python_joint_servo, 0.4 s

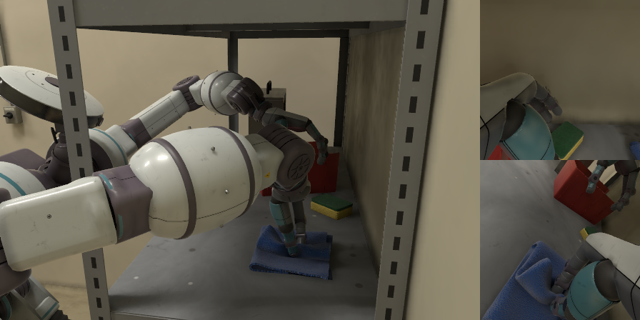R joints -31 132 75 99 127 -59 -46, 728 -124 35, 15 -1 -99, 5 100 0, 2, tips 20 44 154, 29 68 155, 6 65 155. L joints -15 121 67 119 76 -51 95, 735 151 138, 25 -53 -81, -96 -26 -13, 84, tips 21 -6 153, 30 -110 155, 6 -111 155. Torso joints 370. Camera 752 -858 431, -17 94 -28, 98 18 -1
right.servo_j([-0.534, 2.296, 1.301, 1.730, 2.221, -1.038, -0.802])
right.gripper.move(0.002)
right.move_thumb(0.020, 0.044, 0.154)
right.move_index(0.029, 0.068, 0.155)
right.move_middle(0.006, 0.065, 0.155)
left.servo_j([-0.264, 2.112, 1.168, 2.080, 1.320, -0.893, 1.659])
left.gripper.move(0.084)
left.move_thumb(0.021, -0.006, 0.153)
left.move_index(0.030, -0.110, 0.155)
left.move_middle(0.006, -0.111, 0.155)
torso.move(0.370)

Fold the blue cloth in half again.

right.servo_j([-0.533, 2.328, 1.297, 1.739, 2.215, -1.007, -0.770])
right.gripper.move(0.000)
right.move_thumb(0.024, 0.071, 0.144)
right.move_index(0.029, 0.050, 0.148)
right.move_middle(0.006, 0.056, 0.151)
left.servo_j([-0.264, 2.112, 1.168, 2.079, 1.320, -0.892, 1.658])
